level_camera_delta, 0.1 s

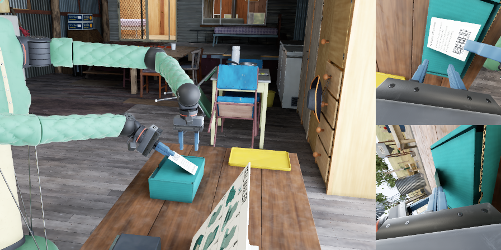R -58 511 1235, 85 50 -18, -49 87 10, 0. L 10 499 1284, 2 100 -1, -98 2 21, 48. Base. Camera 646, 0 30 95, 100 -1 0

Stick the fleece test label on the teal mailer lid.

R492519500500500500499 L492512463500500500500 B500500500
